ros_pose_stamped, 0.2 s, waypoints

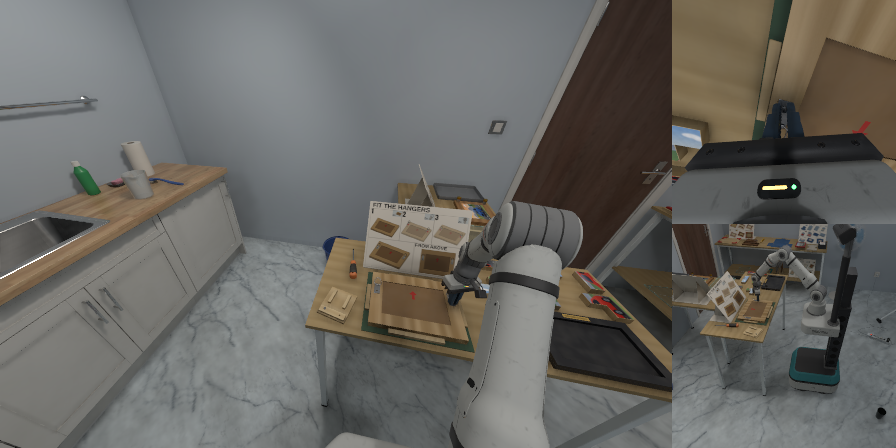R 608 -164 841, 1 0 -100, -31 95 -1, 8. Base. Camera 11 166 1531, 82 15 -55, 18 -98 0
pose: {position: {x: 0.6084, y: -0.1635, z: 0.8414}, orientation: {x: -0.157, y: 0.988, z: -0.003, w: 0.003}}
gripper: {position: 0.0079}
base: {forward: 0.0000, left: 0.0000, turn_left: 0.000}

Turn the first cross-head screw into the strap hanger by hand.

pose: {position: {x: 0.6084, y: -0.1637, z: 0.8413}, orientation: {x: -0.157, y: 0.988, z: -0.003, w: 0.003}}
gripper: {position: 0.0057}
base: {forward: -0.0002, left: 0.0000, turn_left: 0.000}
